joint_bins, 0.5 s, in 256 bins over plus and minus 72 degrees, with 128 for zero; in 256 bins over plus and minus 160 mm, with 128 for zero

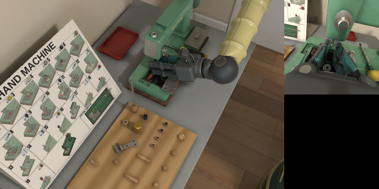R joints 86 30 79 107 16 84 107, 875 -38 69, 90 -17 -40, -23 -97 -11, 19. Torso joints 531. Base. Camera 727 605 840, 17 -54 -82, -96 -29 -1

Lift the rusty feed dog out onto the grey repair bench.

128 128 128 128 127 128 128 30 128 128 128 128
